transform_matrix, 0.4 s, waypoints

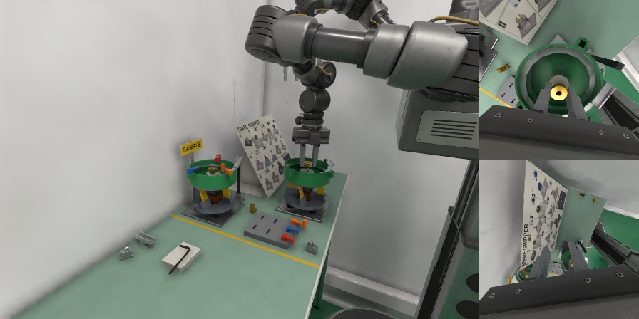R 531 -181 442, 0 0 -100, -87 -50 0, 36. L 370 47 167, 0 0 -100, -84 -54 0, 29. Base. Camera 179 844 442, 47 -82 -32, -86 -51 1
right matrix: 0.499 -0.866 -0.001 0.531 -0.866 -0.499 0.000 -0.181 0.000 0.001 -1.000 0.442; gripper: 0.036
left matrix: 0.535 -0.845 -0.002 0.370 -0.845 -0.535 -0.004 0.047 0.002 0.004 -1.000 0.167; gripper: 0.029
base: 0.000 0.000 0.000

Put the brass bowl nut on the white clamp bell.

right matrix: 0.509 -0.861 -0.004 0.531 -0.861 -0.509 0.000 -0.181 -0.002 0.003 -1.000 0.442
left matrix: 0.532 -0.846 -0.002 0.370 -0.846 -0.532 0.004 0.047 -0.004 0.000 -1.000 0.160; gripper: 0.000
